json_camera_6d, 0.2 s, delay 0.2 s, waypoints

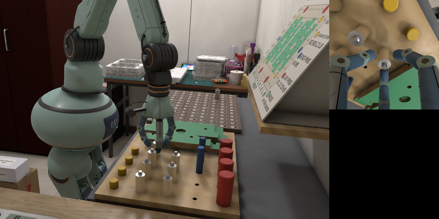R -22 99 861, -4 94 33, -13 -33 94, 36, tips 0 -26 147, 22 13 147, -22 13 147. Base. Camera 1311, 3 -95 -32
{"arm": {"position": [-0.022, 0.099, 0.861], "rotation": [-0.991, 0.008, -0.131, -0.126, -0.327, 0.936], "gripper": 0.036, "thumb": [0.000, -0.026, 0.147], "index": [0.022, 0.013, 0.147], "middle": [-0.022, 0.013, 0.147]}, "base": [0.000, 0.000, 0.000]}

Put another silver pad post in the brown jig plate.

{"arm": {"position": [-0.022, 0.099, 0.861], "rotation": [-0.991, 0.008, -0.131, -0.126, -0.327, 0.937], "gripper": 0.021, "thumb": [0.000, -0.017, 0.147], "index": [0.016, 0.009, 0.147], "middle": [-0.014, 0.008, 0.147]}, "base": [0.000, 0.000, 0.000]}
